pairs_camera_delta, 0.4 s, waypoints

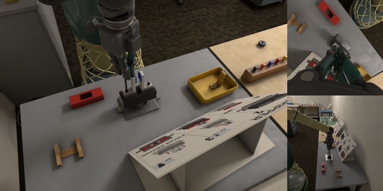R -53 -71 553, 0 58 81, 62 -64 46, 4. Camera 601, 0 -58 -81

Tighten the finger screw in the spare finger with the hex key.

position x=+0 y=-1 z=+0 grip=+13
